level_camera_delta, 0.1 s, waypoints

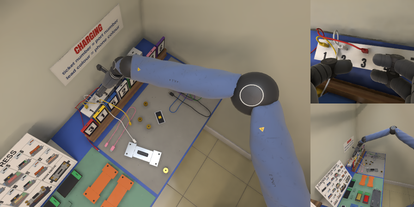R -257 958 452, -48 88 4, 44 20 88, 32, tips 0 -28 159, 15 27 160, -15 26 160. Base. Camera 1880, 1 94 35, 100 -1 0

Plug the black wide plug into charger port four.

R505488499500500500491t500506499i500495500m500495500 B500500500
